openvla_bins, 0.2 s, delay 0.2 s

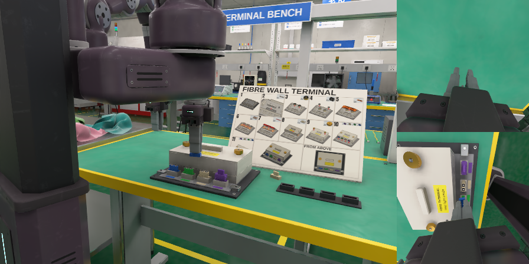R -7 44 767, -1 98 20, -28 19 -94, 5. L -171 -19 1156, -2 98 20, -47 17 -87, 19. Base. Camera 308, 2 -98 -21

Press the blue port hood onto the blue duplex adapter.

118 143 135 128 131 127 0 128 128 128 128 128 128 51 128 128 128
